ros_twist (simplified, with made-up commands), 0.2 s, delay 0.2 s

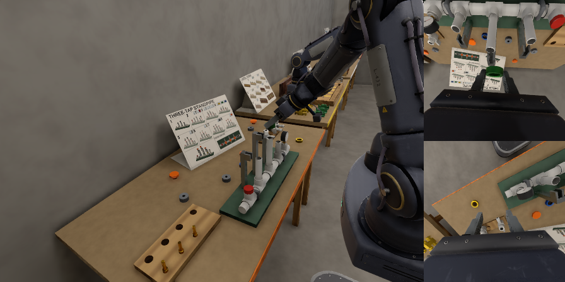R 444 -423 241, 0 0 -100, 36 93 0, 52. L 459 -102 285, 69 -5 -72, 7 100 0, 37. Base. Camera 182 667 628, 53 -72 -45, -83 -55 -9

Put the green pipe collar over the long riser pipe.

right_twist: {linear: {x: 0.000, y: 0.000, z: 0.000}, angular: {x: 0.00, y: 0.00, z: 0.00}}
right_gripper: {position: 0.052}
left_twist: {linear: {x: 0.001, y: -0.004, z: -0.040}, angular: {x: 0.00, y: -0.01, z: 0.02}}
left_gripper: {position: 0.028}
cmd_vel: {linear: {x: 0.000, y: 0.000}, angular: {z: 0.00}}
